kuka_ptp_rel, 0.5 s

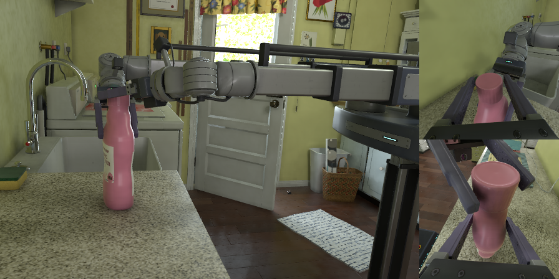R joints -4 221 236 54 -92 89, 886 76 170, -9 80 -59, 99 11 0, 65. L joints 6 134 158 74 -56 99, 891 74 256, 64 -73 -23, -75 -66 0, 59. Torso joints 722. Camera 884 905 345, -25 -94 -22, -97 24 6

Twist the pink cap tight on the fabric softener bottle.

R: GRIP(55.4)
L: PTP_REL {A1 -6.54, A2 -24.1, A3 -24.6, A4 -19.36, A5 26.47, A6 22.93}
L: GRIP(19.4)
